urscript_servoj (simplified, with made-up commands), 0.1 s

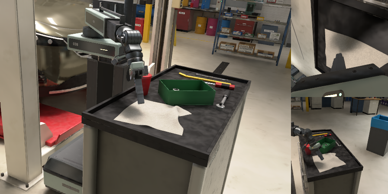R joints -47 116 2 -58 104, 574 568 998, 35 40 -85, -75 -43 -51, 0. Torso joints 715. Camera 1512 963 1414, -86 -35 -36, -41 91 9
servoj([-0.8170, 0.116, 0.0295, -1.0110, 1.8088])
rq_move(255)
set_torso([0.715])

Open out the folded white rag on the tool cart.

servoj([-0.7621, 0.150, 0.0201, -1.1712, 1.8990])
set_torso([0.716])
